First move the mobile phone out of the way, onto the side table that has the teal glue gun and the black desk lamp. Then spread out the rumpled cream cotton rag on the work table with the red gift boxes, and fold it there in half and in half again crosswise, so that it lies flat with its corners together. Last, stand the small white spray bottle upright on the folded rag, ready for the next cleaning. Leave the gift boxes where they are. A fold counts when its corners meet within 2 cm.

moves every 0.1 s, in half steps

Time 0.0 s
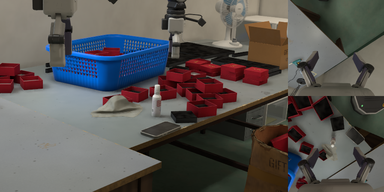C517 R524580654500600500505500400096e593498681 L461546457500600500505500400096e532455460

R507496500 L503498498
R503488483500488500500
R497480456501466502500
R491472432500452500500 L502500496
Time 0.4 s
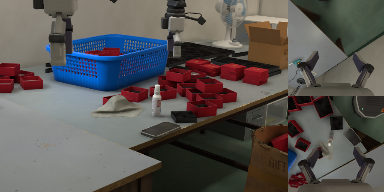C517 R523578649500600500520501402096e587487679 L462546457500600500505500400096e532455460

R486466413500442500500
R482462401500432500500
R481460395498424501500
R481460392497420499500
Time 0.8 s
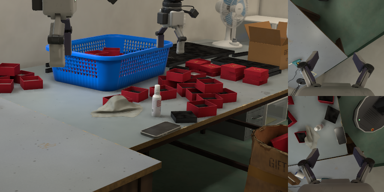C517 R519571629500600502564501423096e564459660 L461546457500600500505500400096e532455460

R488470417497440499500
R496484457
R502494489497492502500
hold
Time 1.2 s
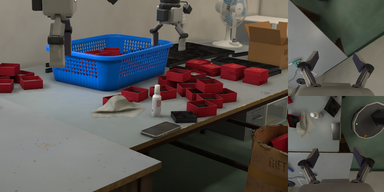C517 R517568621500600501578501437096e555449646 L461546456500600500505500400096e532455460

hold
R502500499 L502500499
R502506496e494508494 L502508496e494518499
R502516496e495520496 L502520496e496528501
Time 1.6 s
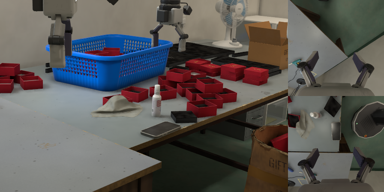C517 R517570621500600500578500437096e555450647 L461548457500600500505500400096e532456460

R503530498e496534498 L503532498e496542501
R503542501e492544496 L503542501e496550501
R503554501e487550494 L503552501e493556500
R503552498e486550493 L503552498e493556500
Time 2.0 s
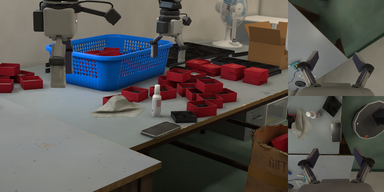C517 R517579621500600500578500437096e554458647 L462557457500600500505500400096e532464460

R503548498e490546492 L502548496e494554499
R503542498e494544494 L502544496e494552499
R504538499e495544496 L503540498e496550501
R504538499e495542496 L504538499e496550501
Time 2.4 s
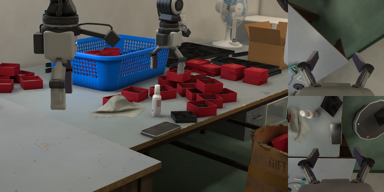C517 R517588621500600500578500437096e554468647 L461567457500600500505500400096e531473460

R503540498e494544494 L503540501e496550501
R503542498e493544493 L502542499e496552501
R502540499e494544494 L502542496e494552499
R502540499e494544494 L502542496e496550498
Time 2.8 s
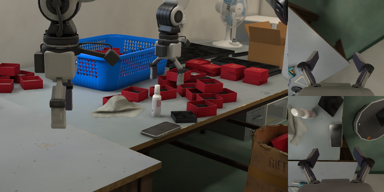C517 R517597621500600500578500437096e554477647 L461576457500600500505500400096e531482460

R503540498e495542496 L503540498e496550501
R503540498e495544496 L504540499e496550501
R503540498e497544495 L503540501e497552499
R502534499e501542497 L502534499e497550499
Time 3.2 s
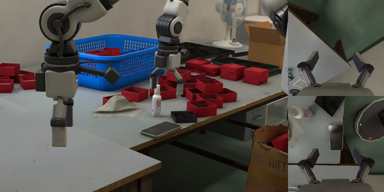C517 R517606621500600500578500437096e554486647 L462584457500600500505500400096e532491460

R503524498e501530497 L501524497e497538499
Re498516497 L503510498
hold
hold
